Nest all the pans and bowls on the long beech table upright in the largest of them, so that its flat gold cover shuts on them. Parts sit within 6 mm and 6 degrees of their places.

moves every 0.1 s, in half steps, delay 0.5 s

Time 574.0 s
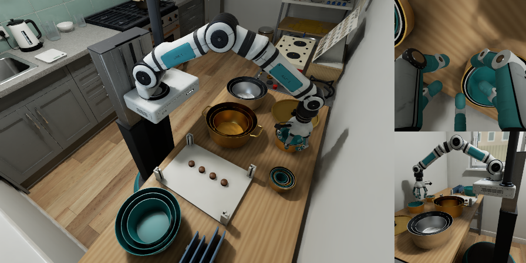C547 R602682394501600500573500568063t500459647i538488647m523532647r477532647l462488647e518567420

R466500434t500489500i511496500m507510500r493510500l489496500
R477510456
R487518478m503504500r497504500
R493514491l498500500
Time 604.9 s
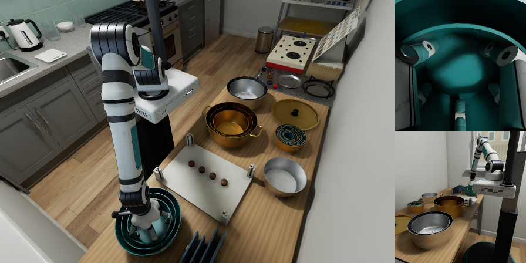C547 R449700315499600499573501568102t500438649i554483651m534547651r466546651l443483651e447555376

R498484502
hold
hold
hold
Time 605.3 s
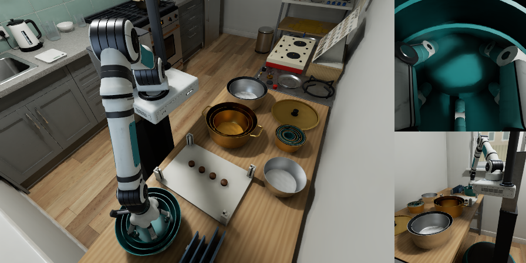C547 R449696315500600500573500568102t500438649i554483651m534547651r466546651l443483651e447553378

R502474502
R501446504
R507422505
R521412509
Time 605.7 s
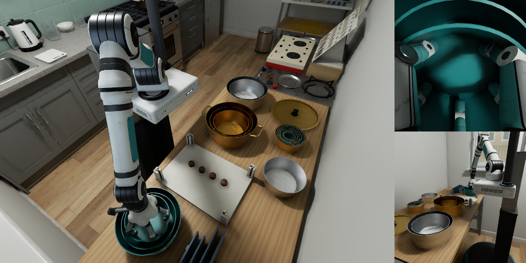C547 R449692316500600500573500568102t500438649i554483651m534547651r466546651l443483651e447551380

R552426518
R581452529
R598476534
R604490534
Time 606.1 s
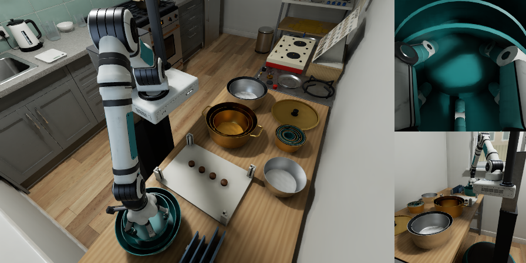C547 R449687315500600500573500568102t500438649i554483651m534547651r466546651l443483651e447548383

R604498534
R604498534
R604498534
R602498534
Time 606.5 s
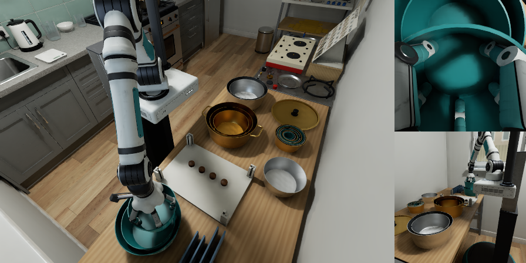C547 R459672319500600500573500568102t500438649i554483651m534547651r466546651l443483651e451540393

R602498534
R602498534
R604498534
R604498534
